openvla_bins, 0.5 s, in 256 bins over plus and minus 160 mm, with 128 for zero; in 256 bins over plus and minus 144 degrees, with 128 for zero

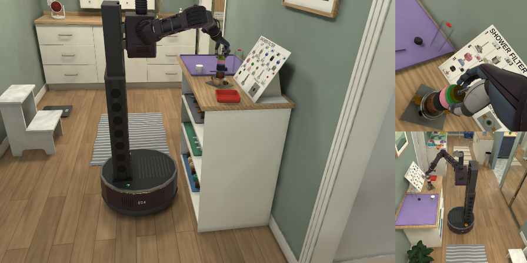R 134 -430 1762, -6 88 46, 88 -17 44, 40, tips 13 13 105, 20 65 105, 5 66 105, -8 34 55, -18 34 49. Base. Camera 1463, 5 -88 -46

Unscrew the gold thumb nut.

130 128 129 125 178 154 98 128 132 128 128 124 128 128 124 128 128 128 128 128 128 128 128 128 128
